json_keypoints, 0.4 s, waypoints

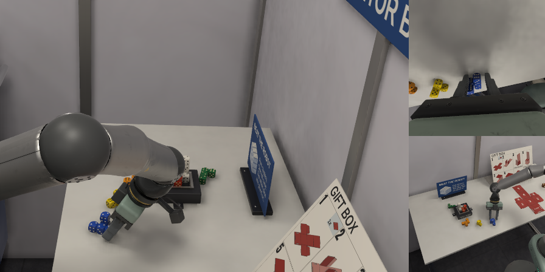R 344 -272 18, 2 50 -87, -100 4 0, 37. Base. Camera -645 -651 843, 86 17 -48, 24 -97 9
{"arm": {"points": [341.5, -331.6, 122.3, 372.7, -272.7, 18.6, 316.1, -270.4, 18.3]}, "base": [0.0, 0.0, 0.000]}

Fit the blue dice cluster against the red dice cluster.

{"arm": {"points": [341.4, -331.7, 122.4, 359.6, -272.3, 18.6, 329.0, -271.0, 18.5]}, "base": [-0.6, -0.1, 0.000]}
